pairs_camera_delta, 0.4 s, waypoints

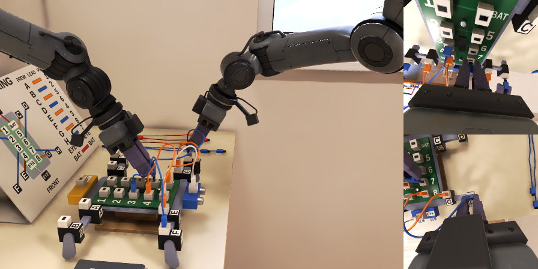R -19 23 951, -47 79 39, 11 -38 92, 13. L -120 73 851, 52 81 28, 11 -38 92, 13. Base. Camera 504, 0 -92 -38

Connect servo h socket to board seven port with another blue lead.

R: position x=+0 y=+5 z=+2 rotation rx=-0.4 ry=-0.4 rz=-0.1 grip=-13 | L: position x=+0 y=+5 z=+1 rotation rx=-0.4 ry=+0.6 rz=-0.4 grip=-13 | base forward=+1 left=+0 turn_left=+0.0
